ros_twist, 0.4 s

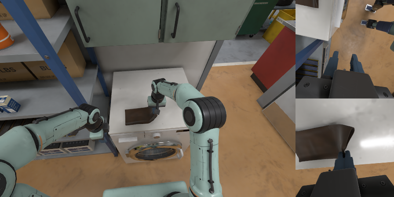R 457 -91 73, 1 6 -100, 4 -100 -6, 5. L 303 188 117, 0 1 -100, -100 -4 0, 32. Camera 29 -7 767, 60 -6 -80, -10 -100 0

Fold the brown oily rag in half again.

right_twist: {linear: {x: -0.001, y: 0.019, z: 0.014}, angular: {x: -0.04, y: 0.00, z: 0.01}}
right_gripper: {position: 0.003}
left_twist: {linear: {x: 0.000, y: 0.000, z: 0.000}, angular: {x: 0.00, y: 0.00, z: 0.00}}
left_gripper: {position: 0.032}
